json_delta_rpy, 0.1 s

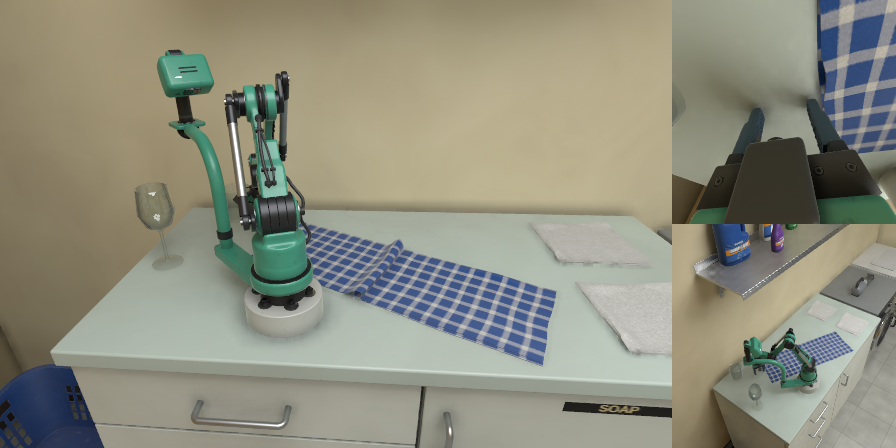R 138 296 18, 0 0 -100, 30 -96 0, 50. Camera -315 -536 484, 57 69 -44, 77 -64 -2

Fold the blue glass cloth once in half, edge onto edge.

{"arm": {"position": {"x": -0.8, "y": 2.0, "z": 10.2}}}
